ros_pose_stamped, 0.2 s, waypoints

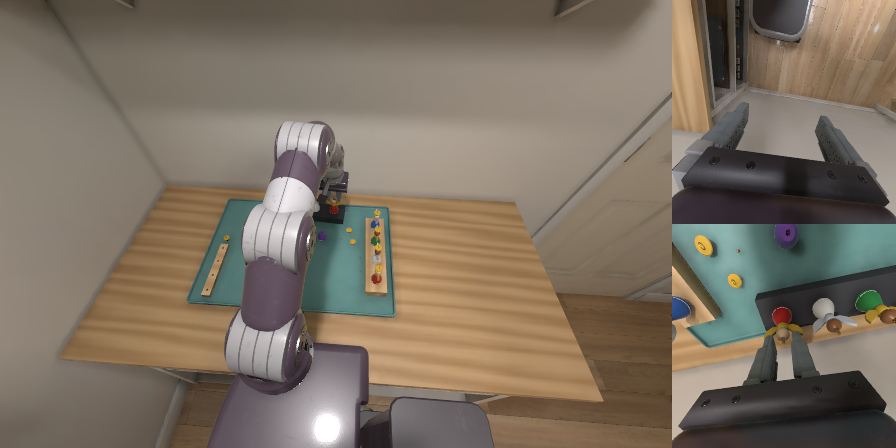R -2 -727 910, -2 -25 -97, 100 -8 0, 23. L 403 88 1075, 0 0 -100, 0 100 0, 94. Base. Head -86 52. Camera -54 -77 1596, 4 -61 -79, -100 -7 0
right_pose: {position: {x: -0.0015, y: -0.7274, z: 0.9100}, orientation: {x: 0.728, y: 0.674, z: -0.092, w: 0.084}}
right_gripper: {position: 0.0234}
left_pose: {position: {x: 0.4035, y: 0.0878, z: 1.0746}, orientation: {x: 0.000, y: -1.000, z: -0.001, w: 0.001}}
left_gripper: {position: 0.0940}
base: {forward: 0.0000, left: 0.0000, turn_left: 0.000}
head: {pan: -1.499, tilt: 0.909}

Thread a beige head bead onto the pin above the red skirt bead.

right_pose: {position: {x: -0.0015, y: -0.7277, z: 0.9198}, orientation: {x: 0.729, y: 0.673, z: -0.093, w: 0.084}}
right_gripper: {position: 0.0238}
left_pose: {position: {x: 0.4033, y: 0.0877, z: 1.0747}, orientation: {x: 0.000, y: -1.000, z: -0.001, w: 0.001}}
head: {pan: -1.497, tilt: 0.909}
